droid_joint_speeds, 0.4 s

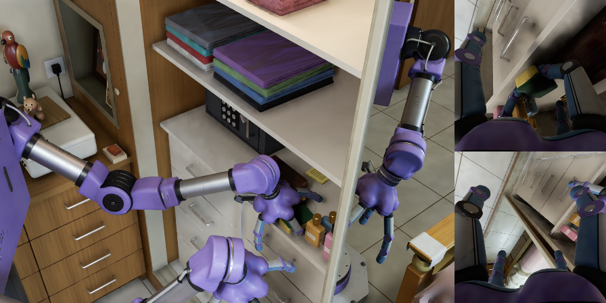R joints 39 -2 96 89 -157 61, 678 -155 116, 28 35 -89, 88 27 38, 195, tips 0 -110 179, 109 0 179, 0 109 179, -109 0 179. L joints 52 -14 55 10 -104 -26, 832 155 18, 39 18 -90, -42 91 0, 45, tips 0 33 178, 116 0 177, 0 -31 177, -116 0 177. Camera 550 -927 1166, 7 78 -62, 100 -9 0

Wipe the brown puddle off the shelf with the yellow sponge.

[0.00, 0.00, 0.00, 0.00, 0.00, 0.00, 0.00, 0.000, 0.000, 0.000, 0.000, 0.000, 0.000, 0.000, 0.000, 0.000, 0.000, 0.000, 0.000, -0.40, -0.03, 0.70, 0.19, -0.25, -0.39, 0.85, 0.000, 0.000, 0.000, 0.000, 0.000, 0.000, 0.000, 0.000, 0.000, 0.000, 0.000, 0.000]
